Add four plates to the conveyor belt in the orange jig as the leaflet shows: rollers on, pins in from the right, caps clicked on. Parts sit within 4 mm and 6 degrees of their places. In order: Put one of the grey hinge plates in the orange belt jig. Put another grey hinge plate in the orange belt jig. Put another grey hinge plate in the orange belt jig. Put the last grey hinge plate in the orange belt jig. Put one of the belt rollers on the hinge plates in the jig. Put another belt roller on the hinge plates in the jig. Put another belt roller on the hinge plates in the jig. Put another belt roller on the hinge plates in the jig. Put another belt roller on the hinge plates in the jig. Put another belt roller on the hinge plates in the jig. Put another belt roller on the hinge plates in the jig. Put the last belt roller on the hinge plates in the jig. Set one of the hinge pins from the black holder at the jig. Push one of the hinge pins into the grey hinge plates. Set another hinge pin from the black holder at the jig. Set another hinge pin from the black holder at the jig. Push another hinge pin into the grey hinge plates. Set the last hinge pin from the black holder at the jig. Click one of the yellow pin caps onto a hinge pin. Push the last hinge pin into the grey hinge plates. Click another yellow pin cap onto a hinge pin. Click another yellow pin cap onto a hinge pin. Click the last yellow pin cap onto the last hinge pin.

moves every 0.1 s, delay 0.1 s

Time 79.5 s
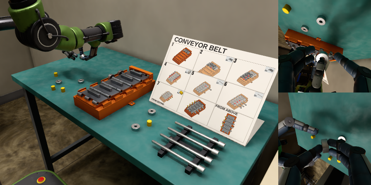C530 R433599516452584526572554456009t500488644i512514646m488514646e422548426 L423601524559569458545516588043t500530645i512471646m488470647e318550475

R539509438474510463500 L506517481525524522500t500501500
R538513435473510462500 L509523476529528526500t500501500
R533515441475509465500 L510525474530528527500
R525516452479508470500 L509524475529527525500
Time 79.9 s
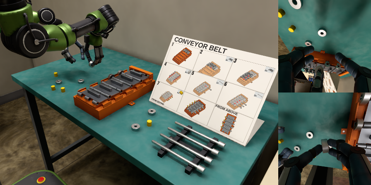C530 R446602498490599504579510440009t500488644i512514646m488514646e415550416 L423606519533588465562507578045t500532646i512469646m488469647e321550479

R517517466484506477500 L508521479526524522500t500501500m500499500
R509517480490503485500 L505516484521519517500
R503515490 L503513489515513512500
R500512496 L501512494508507507500
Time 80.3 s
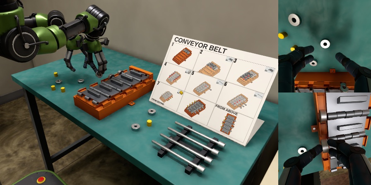C530 R454608485517597484572476435009t500488644i512514646m488514646e410550411 L425614513502599490580505560047t500532646i512469646m488469647e328550483

R499509498 L500511497
R499506499 L500509499
L500507500
L499505499
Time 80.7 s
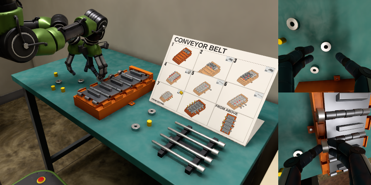C530 R454611484520596482572473436009t500488644i512514646m488514646e410550410 L426618511495600497583506555047t500533646i512469646m488468647e330550484

R499500500t500510496m500490495 L499503499
hold
hold
hold
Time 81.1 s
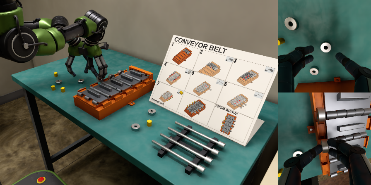C530 R454612484520596482572473436009t500488644i512514646m488514646e410550410 L426619511495600497583506555047t500533646i512469646m488468647e331550484

hold
R500500500
R501501500
R501502500
R500502500
